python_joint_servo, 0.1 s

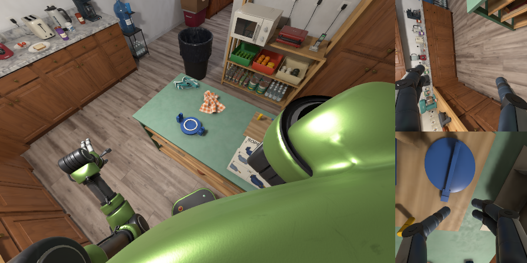R joints 76 26 73 21 -77 141, 249 -755 158, -11 15 -98, -79 58 17, 39, tips 0 -29 145, 12 27 147, -12 28 147. L joints 15 0 120 0 -105 0, 560 348 275, 79 21 -58, -56 -15 -82, 126, tips 0 75 145, 12 -74 147, -12 -74 147. Torso joints 816. Base. Camera 92 -31 945, 45 -21 -87, -43 -90 0
right.servo_j([1.319, 0.451, 1.272, 0.369, -1.343, 2.468])
right.gripper.move(0.039)
right.move_thumb(0.000, -0.029, 0.145)
right.move_index(0.012, 0.027, 0.147)
right.move_middle(-0.012, 0.028, 0.147)
left.servo_j([0.266, 0.001, 2.095, 0.003, -1.835, -0.007])
left.gripper.move(0.126)
left.move_thumb(0.000, 0.075, 0.145)
left.move_index(0.012, -0.074, 0.147)
left.move_middle(-0.012, -0.074, 0.147)
torso.move(0.816)
base.move(0.000, 0.000, 0.000)

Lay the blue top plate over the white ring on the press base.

right.servo_j([1.368, 0.496, 1.110, 0.308, -1.117, 2.582])
right.gripper.move(0.040)
right.move_index(0.012, 0.028, 0.147)
right.move_middle(-0.012, 0.027, 0.146)
left.servo_j([0.267, 0.001, 2.094, 0.003, -1.835, -0.007])
